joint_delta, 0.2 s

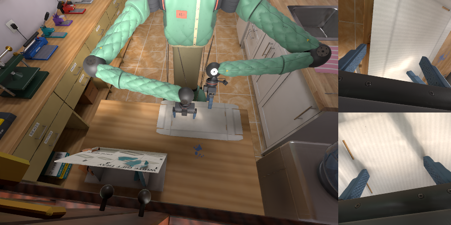R joints 76 29 -97 110 -108 81 -96, 647 15 20, 1 0 -100, 0 100 0, 110. L joints 68 53 -101 139 30 -83 3, 547 165 42, 50 0 -87, 87 0 50, 108. Torso joints 718. Base. Camera 1145 20 868, -52 -10 -85, -11 99 -5

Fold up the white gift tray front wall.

R497499498497498498499500 L494497499484494511496500 B500500500
